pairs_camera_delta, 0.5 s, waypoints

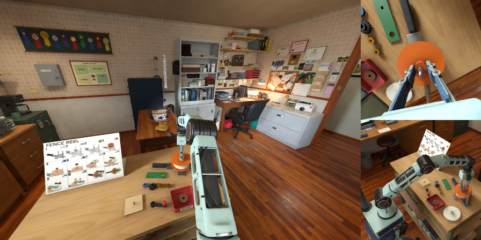R 9 259 869, 0 92 39, 1 -39 92, 35. Camera 683, 0 -92 -39

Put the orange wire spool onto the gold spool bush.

position x=+0 y=+2 z=+1 rotation rx=+0.3 ry=-0.1 rz=+0.0 grip=+17
